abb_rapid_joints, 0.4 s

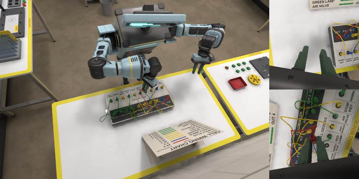R joints 140 24 -93 107 -82 100 -35, 472 -104 227, 17 -20 -96, -90 -43 -7, 12. L joints 137 64 -80 122 -85 88 -141, 473 266 283, 40 -15 -90, -35 -94 0, 28. Torso joints 378. Base. Camera 851 -360 1056, -42 20 -88, 31 95 7
T_ROB_R: MoveAbsJ [139.5,24.4,-92.7,106.6,-82.1,100.5,-34.5], vmax, fine, tool0;
T_ROB_R: g_MoveTo 11.8;
T_ROB_L: MoveAbsJ [137.4,64.4,-79.8,122.3,-84.9,88.3,-140.5], vmax, fine, tool0;
T_ROB_L: g_MoveTo 27.8;
Set_torso [377.5];
Set_base [0.0,0.0,0.0];

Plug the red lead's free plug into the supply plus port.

T_ROB_R: MoveAbsJ [140.1,21.7,-94.5,115.2,-89.4,100.2,-37.8], vmax, fine, tool0;
T_ROB_R: g_MoveTo 0.0;
T_ROB_L: MoveAbsJ [137.3,64.4,-79.9,122.3,-84.9,88.2,-140.5], vmax, fine, tool0;
Set_base [-0.1,-0.1,0.0];
